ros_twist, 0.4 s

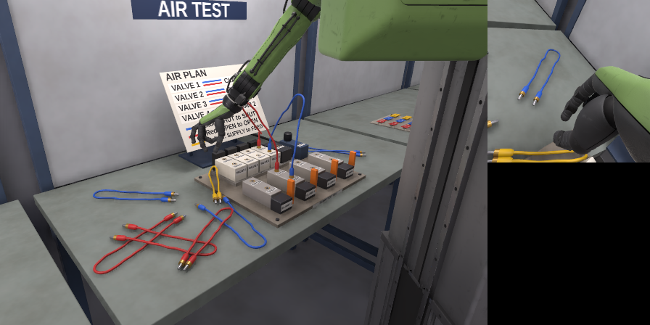R 306 -542 998, 3 13 -99, 97 -25 0, 1, tips 19 32 124, 21 63 125, 6 33 91, -15 115 110. Base. Camera 257 429 1361, -5 -92 -39, -100 5 0

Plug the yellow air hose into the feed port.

twist: {linear: {x: -0.003, y: 0.001, z: -0.068}, angular: {x: 0.00, y: 0.00, z: 0.00}}
gripper: {position: 0.001}
thumb: {thumb_x: 0.000, thumb_y: 0.000, thumb_z: 0.000}
index: {index_x: 0.000, index_y: 0.000, index_z: 0.000}
middle: {middle_x: 0.000, middle_y: 0.000, middle_z: 0.000}
ring: {ring_x: -0.003, ring_y: 0.015, ring_z: -0.003}
cmd_vel: {linear: {x: 0.000, y: 0.000}, angular: {z: 0.000}}
